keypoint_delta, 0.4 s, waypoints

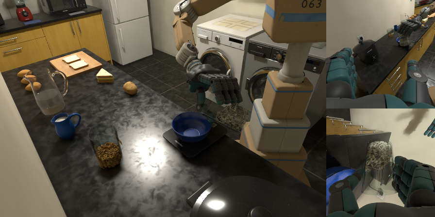R 164 465 632, 35 39 -85, 44 -87 -22, 84, tips 0 -60 180, 43 50 184, 14 50 184, -14 50 184, -43 50 184. L 578 323 415, -95 30 -4, 5 30 95, 156, tips 0 97 180, 43 -93 183, 14 -93 183, -14 -93 183, -43 -93 183. Camera 1538, -4 59 81, 100 7 0

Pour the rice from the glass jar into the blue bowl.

R491508498531479497477492494t500531496i500488499m500487499r500487499l500488499 L500500500500500500500500501
